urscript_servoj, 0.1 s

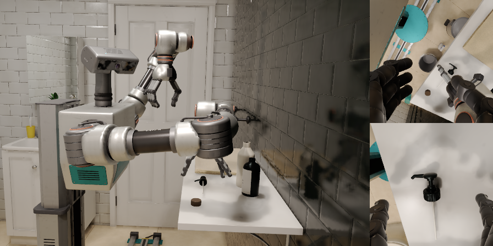R joints 98 16 -87 101 -81 94 -92, 425 -3 1059, 0 0 -100, 100 -4 0, 126, tips 0 -74 146, 23 97 134, 0 73 147, -23 97 134. L joints 153 26 -103 109 -32 90 104, 268 64 1313, 0 0 -100, 88 47 0, 56, tips 0 38 145, 23 -36 146, 0 -36 146, -23 -36 146. Torso joints 693. Base. Camera 381 -1129 1419, -3 99 -15, 100 3 3
servoj([1.7141, 0.2819, -1.5133, 1.7622, -1.4158, 1.6355, -1.6102]) # right
rq_move(0) # right
set_thumb([0.000, -0.074, 0.146]) # right
set_index([0.023, 0.097, 0.134]) # right
set_middle([0.000, 0.073, 0.147]) # right
set_ring([-0.023, 0.097, 0.134]) # right
servoj([2.6722, 0.4486, -1.8016, 1.8943, -0.5544, 1.5778, 1.8129]) # left
rq_move(141) # left
set_thumb([0.000, 0.038, 0.145]) # left
set_index([0.023, -0.036, 0.146]) # left
set_middle([0.000, -0.036, 0.146]) # left
set_ring([-0.023, -0.036, 0.146]) # left
set_torso([0.693])
set_base([0.000, 0.000, 0.0000])

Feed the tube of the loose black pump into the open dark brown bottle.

set_thumb([0.000, -0.073, 0.145]) # right
set_index([0.023, 0.103, 0.130]) # right
set_middle([0.000, 0.071, 0.147]) # right
set_ring([-0.023, 0.103, 0.130]) # right
rq_move(140) # left
set_index([0.023, -0.036, 0.147]) # left
set_middle([0.000, -0.036, 0.147]) # left
set_ring([-0.023, -0.036, 0.147]) # left
set_base([0.000, 0.000, -0.0003])
